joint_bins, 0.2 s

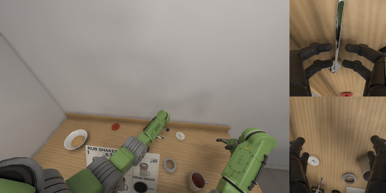R joints 40 -31 80 67 132 135 -90, 392 -450 198, 15 -9 -99, -99 -1 -15, 126, tips 18 -74 147, 18 74 147, -18 74 147, -18 -74 147. L joints -30 34 16 35 137 105 162, 568 -29 36, 5 17 -98, -96 27 0, 21, tips 18 20 130, 18 -17 130, -18 -17 130, -18 17 130. Torso joints 848. Base. Head 6 41. Camera 117 7 843, 75 8 -66, 11 -99 0

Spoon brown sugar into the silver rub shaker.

128 128 128 128 128 128 128 255 128 128 128 128 128 128 128 128 128 128 128 128 128 131 123 126 131 122 130 44 128 129 130 128 124 130 128 124 130 128 133 130 128 128 128 128 128 128
